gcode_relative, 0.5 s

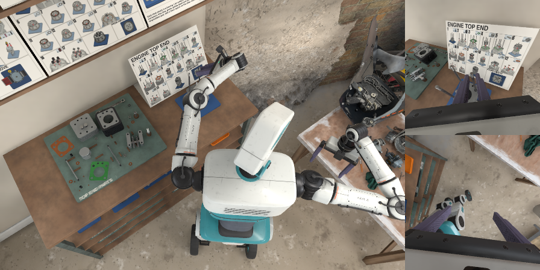R 196 -388 179, -18 10 -98, -50 -87 0, 128. L 655 215 229, 26 70 -67, 94 -35 0, 19. Base. Camera -326 169 1465, 45 1 -89, 6 -100 2

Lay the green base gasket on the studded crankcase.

T2 G91 G1 X-37.8 Y0.8 Z69.6
